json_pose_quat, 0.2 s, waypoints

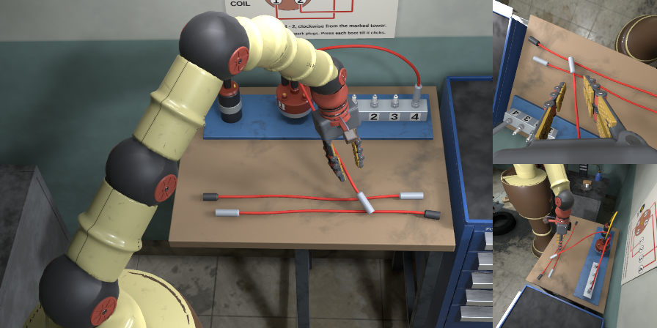R 446 -538 1062, -12 -18 -98, -28 95 -14, 39. Camera -588 -288 2455, 61 -1 -79, -11 -99 -7
{"arm": {"position": [0.446, -0.538, 1.062], "rotation": [0.071, 0.135, -0.985, 0.082], "gripper": 0.039}}

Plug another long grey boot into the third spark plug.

{"arm": {"position": [0.443, -0.551, 1.036], "rotation": [0.073, 0.198, -0.976, 0.045]}}
